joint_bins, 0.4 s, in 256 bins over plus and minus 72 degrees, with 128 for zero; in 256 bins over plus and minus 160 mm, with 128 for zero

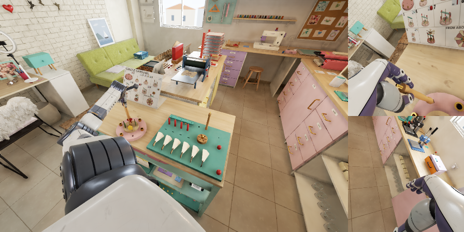R joints 102 40 -82 118 -112 102 -90, 514 -137 423, 0 0 -100, 96 -29 0, 96, tips 15 -12 123, 21 106 124, 4 106 125, -13 107 122, -28 104 102. L joints -24 58 46 73 29 -68 49, 287 841 179, 2 4 -100, -13 -99 -5, 6, tips 15 -34 124, 24 -56 126, 6 -55 125, -10 -41 61, -21 -40 55. Torso joints 821. Head 51 42. Camera 103 65 719, 47 58 -67, 77 -63 0

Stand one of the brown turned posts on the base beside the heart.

128 128 128 128 128 128 128 255 128 128 128 128 128 128 128 128 128 128 128 128 128 128 128 129 127 126 127 127 129 128 0 128 128 128 128 128 128 128 128 128 128 128 128 128 128 128 128 128 128
